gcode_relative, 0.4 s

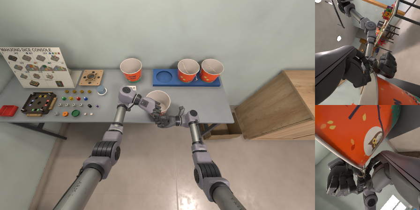R 490 17 946, -12 71 70, 9 71 -70, 0, tips 15 42 109, 21 49 109, 5 44 64, -12 42 57, -28 40 52. L 521 -12 948, 9 -71 -70, 68 56 -48, 0, tips 15 -41 109, 21 -49 110, 5 -44 67, -12 -41 59, -27 -39 53. Base. Head 0 62. Camera 224 0 1596, 47 0 -88, 0 -100 0

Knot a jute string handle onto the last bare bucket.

T1 G91 G1 X6.5 Y-6.1 Z2.1 A1.5 B-0.3 C4.0 S0.0
T2 G91 G1 X0.3 Y-0.1 Z2.0 A0.1 B3.8 C-0.4 S0.0
